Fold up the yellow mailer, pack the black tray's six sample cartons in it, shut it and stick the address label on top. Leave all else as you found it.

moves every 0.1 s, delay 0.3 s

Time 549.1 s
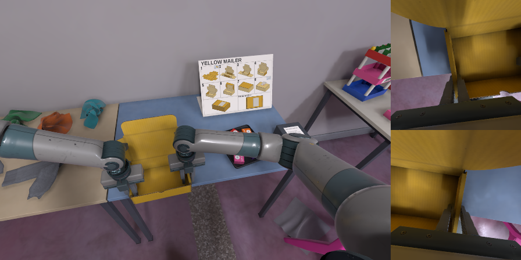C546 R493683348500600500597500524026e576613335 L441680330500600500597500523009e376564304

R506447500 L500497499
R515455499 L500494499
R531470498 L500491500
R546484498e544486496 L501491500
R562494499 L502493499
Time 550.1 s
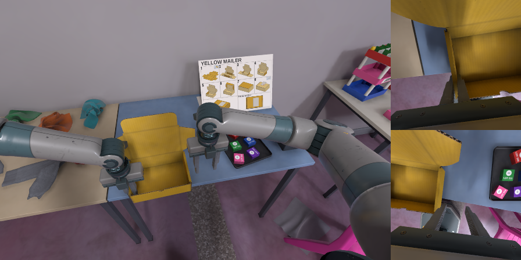C546 R517659348500600500597500524058e603600333 L441678330500600500597500523009e375562304

R527508503500524499500
R515506502500518499500
R507502501500510500500
hold
hold
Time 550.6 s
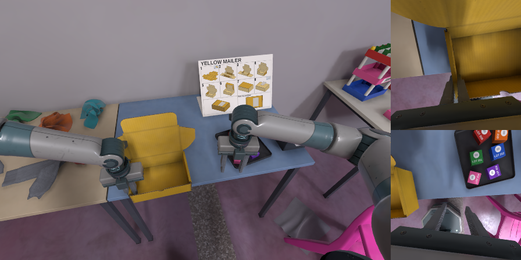C546 R537663349500600499600500493058e618599324 L440677330500600500597500523009e375562304

hold
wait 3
R499499498 L499499498
hold
hold
hold
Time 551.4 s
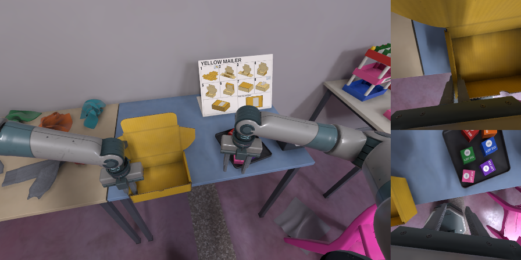C546 R538663349499600499599500487058e619599323 L440678330500600500597500523009e375562304

hold
B503498500
B513492500
B526484500
B535477500
B539474500
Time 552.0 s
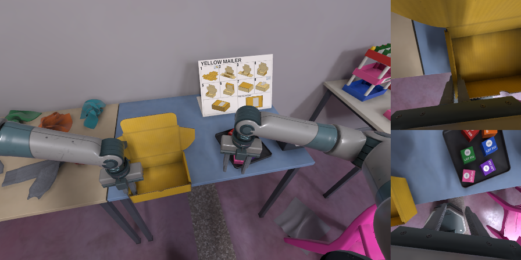C546 R538663349499600499599500487058e619599324 L440677330500600500597500523009e375562305

B538475500
B530481499
B517489500
hold
hold
